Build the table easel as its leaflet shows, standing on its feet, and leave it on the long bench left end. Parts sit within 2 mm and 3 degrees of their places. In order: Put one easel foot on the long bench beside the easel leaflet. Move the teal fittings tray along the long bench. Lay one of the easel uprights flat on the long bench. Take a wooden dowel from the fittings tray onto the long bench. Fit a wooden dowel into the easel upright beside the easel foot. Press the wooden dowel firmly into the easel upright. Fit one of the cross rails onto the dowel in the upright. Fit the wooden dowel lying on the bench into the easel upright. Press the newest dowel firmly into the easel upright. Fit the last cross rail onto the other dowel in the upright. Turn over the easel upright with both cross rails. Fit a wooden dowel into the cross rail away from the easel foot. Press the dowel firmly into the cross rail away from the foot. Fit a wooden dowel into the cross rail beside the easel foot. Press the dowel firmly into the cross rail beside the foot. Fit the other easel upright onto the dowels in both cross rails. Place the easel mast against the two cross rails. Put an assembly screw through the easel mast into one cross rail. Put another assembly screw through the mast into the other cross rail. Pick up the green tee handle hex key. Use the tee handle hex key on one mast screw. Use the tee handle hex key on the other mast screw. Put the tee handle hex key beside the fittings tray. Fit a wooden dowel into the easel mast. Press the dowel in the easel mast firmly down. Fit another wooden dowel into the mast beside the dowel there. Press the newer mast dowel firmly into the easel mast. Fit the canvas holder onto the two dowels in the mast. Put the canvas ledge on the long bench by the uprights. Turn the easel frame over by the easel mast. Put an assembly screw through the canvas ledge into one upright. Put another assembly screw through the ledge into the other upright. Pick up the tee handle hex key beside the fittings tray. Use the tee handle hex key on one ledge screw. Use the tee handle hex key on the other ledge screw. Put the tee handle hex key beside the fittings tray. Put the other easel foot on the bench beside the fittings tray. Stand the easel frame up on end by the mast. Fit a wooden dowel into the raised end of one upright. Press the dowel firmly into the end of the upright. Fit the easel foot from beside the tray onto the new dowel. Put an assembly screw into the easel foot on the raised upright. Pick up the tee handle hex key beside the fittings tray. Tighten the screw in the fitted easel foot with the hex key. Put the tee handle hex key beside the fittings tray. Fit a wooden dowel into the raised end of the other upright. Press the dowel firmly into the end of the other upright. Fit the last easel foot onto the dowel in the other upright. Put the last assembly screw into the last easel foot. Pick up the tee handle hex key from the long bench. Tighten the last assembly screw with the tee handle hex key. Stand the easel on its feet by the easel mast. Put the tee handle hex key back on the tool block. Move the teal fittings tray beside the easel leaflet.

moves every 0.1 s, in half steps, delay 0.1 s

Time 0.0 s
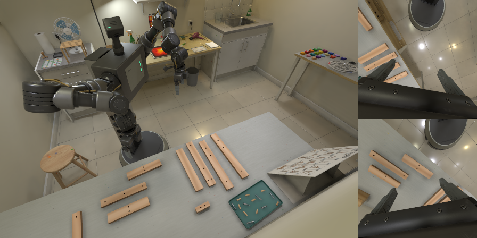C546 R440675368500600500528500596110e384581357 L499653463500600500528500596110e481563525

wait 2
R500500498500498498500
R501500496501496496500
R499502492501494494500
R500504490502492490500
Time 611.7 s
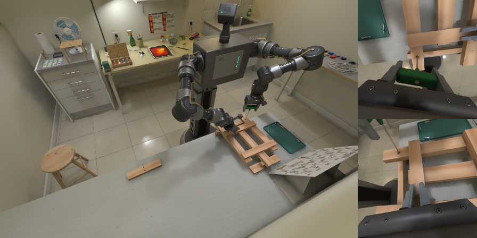C546 R596717432557576531547500412012e504633393 L624701460499600501401499485075e677603458

L504500501500382498500e500496502
L504502501500384498500
L502500500500384500500
L502500500500382500500e502496500
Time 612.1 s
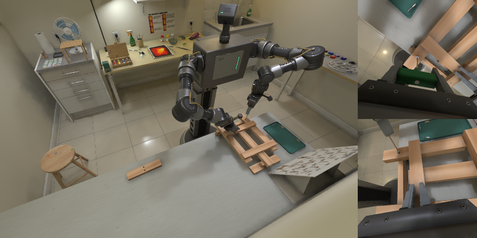C546 R596717432558576531547500412012e504633393 L624701461499600501452500413075e679603458

L502500502500382500500
L502500502502380500500
L500500502502382500500e494494499
L498500500500390500500
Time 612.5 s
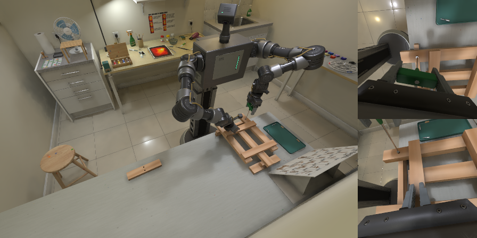C546 R596717432558576531547499412012e504633393 L624701461499600500530500405075e678603458

L498500500500426500500
hold
hold
L502502498500500500500
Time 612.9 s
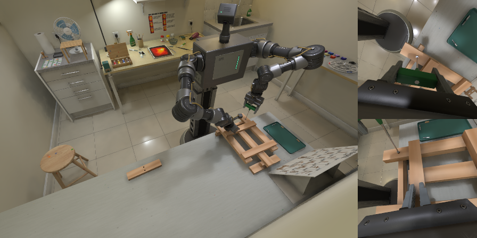C546 R596717432558576531547499412012e504633393 L624701461499600499567500426075e677602458

hold
L500502500
L500504500
L500506500
L500508500
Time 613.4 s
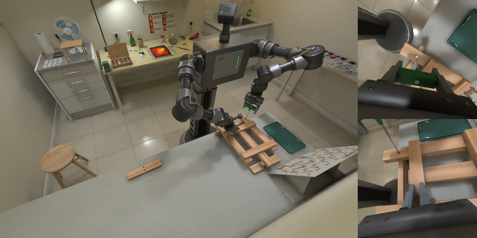C546 R596717432558576531547500412012e504633393 L624702461499600499567500426075e677602458

L500508500
L500508498
L502508498502524500500
L505506497502566500500
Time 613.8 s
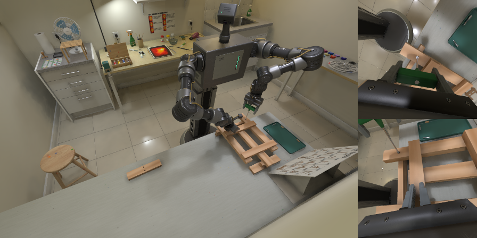C546 R596717432558576531547500412012e504633393 L623703461499600498567499426075e677604457

L505506497500602500500e504504503
L505506497500618500500
L503506494500622500500
L503508494500622500500
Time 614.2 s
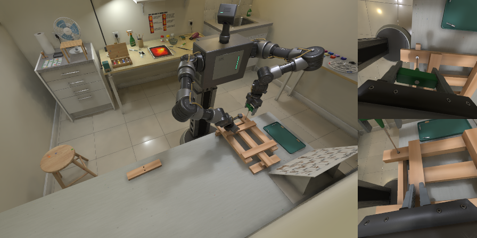C546 R596717432558576531547499412012e504633393 L624703461498600500506500400075e679605458

L501508494500622500500e497506495
L501510496498624500500e491504494
L499510496498624500500e487504494
L499510496500624500500e489508494
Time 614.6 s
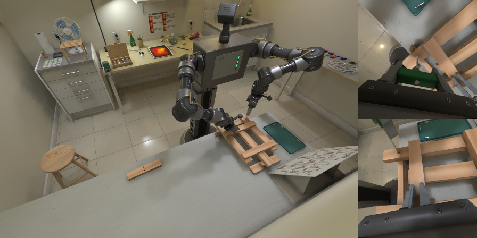C546 R596717432558576530547499412012e504633393 L624703460498600501432500427075e678605458

L499510496500622500500e495508493
L499510496500622502500e493508495
L498510498500622502500e493508495
L498510498500622502500e493508495
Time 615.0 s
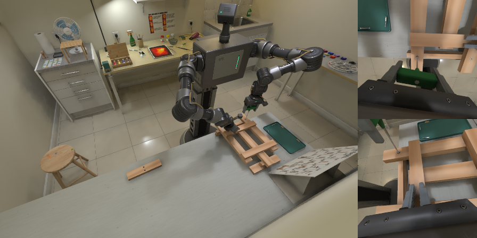C546 R596717432558576530547499412012e504633393 L623703460500600502400500500075e676605457

L498510500500624502500e491508494
L498510500500624502500e493508495
L498510500500622502500e495510495
L498510500500622502500e497508495
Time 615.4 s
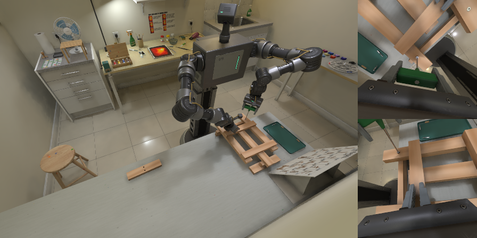C546 R596717432558576530547499412012e504633393 L623703460501600502424500565075e675604456

L498510502500622502500e499508496
L500510502500624502500e498508498
L500510502500624502500e504508499
L502508502502624502500e504510501
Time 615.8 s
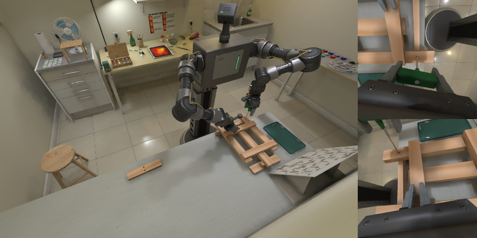C546 R596717432558576530547499412012e504633393 L622703461502600500505499600075e673604455

L502508500502624502500e506510501
L502510500502622502500e508512501
L502510500500622502500e508512501
L502510500500622502500e508512501
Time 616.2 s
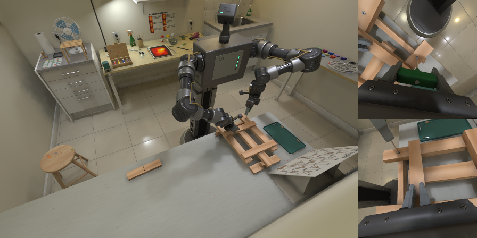C546 R596717432558576530547499412012e504633393 L622704461502600500570499572075e674605456

L502510500500598502500
L502508500502556502500
hold
L500508498502506500500
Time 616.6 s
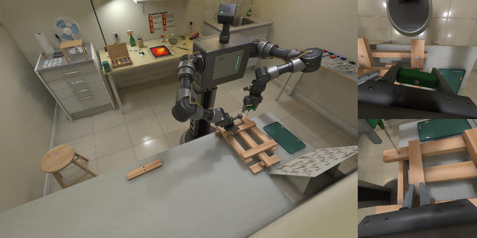C546 R596717432558576530547499412012e504633393 L623704461500600499599500517075e676605456

hold
hold
L500502500500500502500
L502496500500496502500
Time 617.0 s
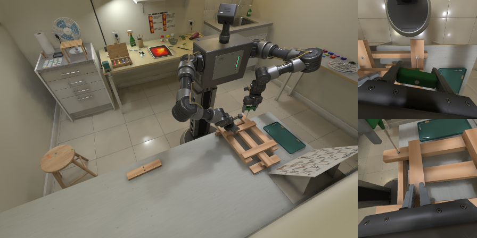C546 R596717432558576530547499412012e504633393 L623704461501600499599499517075e675605456

L502492498
L500488498502490500500
L498492498500454500500
L498498498500414498500
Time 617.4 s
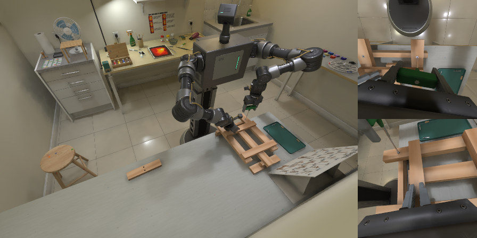C546 R596717432558576531547500412012e504633393 L623702461500600499598500520075e676604457

L499500496500390500500e488494498
L499500494500384500500
L501500496500382500500
L501502496500382500500
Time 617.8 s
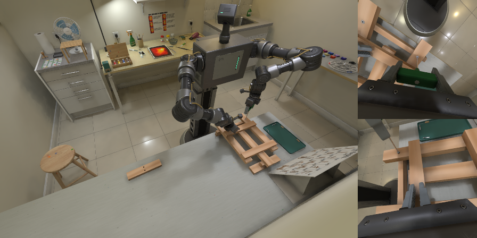C546 R596717432558576531547500412012e504633393 L622702461501600500556500583075e674603456

L501502496500382500500e496494499
L501500496500384500500
L501500496500384500500
L503500496500382500500
